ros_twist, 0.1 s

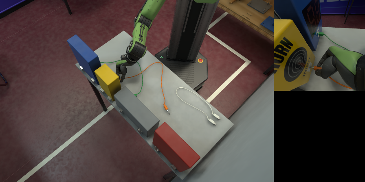R 530 -418 53, 65 -7 -75, -59 -68 -45, 2, tips 14 34 124, 16 58 125, 7 44 64, -10 43 57. Camera 1059 -225 1029, -43 -8 -90, -13 99 -3

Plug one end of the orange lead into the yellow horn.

twist: {linear: {x: 0.000, y: 0.000, z: 0.000}, angular: {x: 0.00, y: 0.00, z: 0.00}}
gripper: {position: 0.000}
thumb: {thumb_x: -0.001, thumb_y: 0.023, thumb_z: -0.011}
index: {index_x: 0.001, index_y: -0.020, index_z: -0.010}
middle: {middle_x: 0.000, middle_y: 0.000, middle_z: 0.000}
ring: {ring_x: 0.000, ring_y: 0.000, ring_z: 0.000}
